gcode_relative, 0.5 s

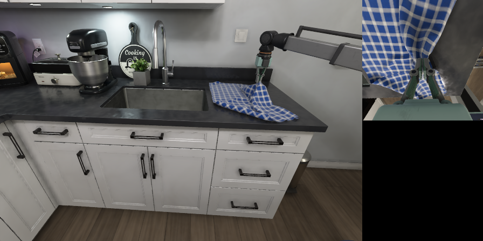R 679 540 1027, 4 0 -100, 0 -100 0, 2. Base. Camera -341 946 1314, 87 5 -50, 6 -100 1

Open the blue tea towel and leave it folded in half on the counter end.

G91 G1 X-0.5 Y38.1 Z-48.8 A0.0 B0.0 C0.0 S1.0
